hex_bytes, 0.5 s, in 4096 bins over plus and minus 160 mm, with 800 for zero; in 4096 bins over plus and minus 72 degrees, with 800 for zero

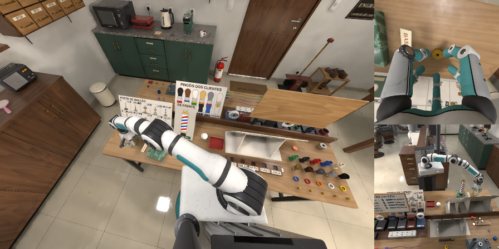R -412 868 416, 0 100 0, -54 0 84, 54, tips 0 -35 147, 34 -11 147, 21 28 147, -21 29 147, -35 -11 147. Base. Camera 936, 0 84 54, 100 0 0

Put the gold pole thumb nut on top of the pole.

80E80B89D8087FC7EDB6C80081B7FD7E580A7F87F97F77F88047FB7F88178037F8800800800
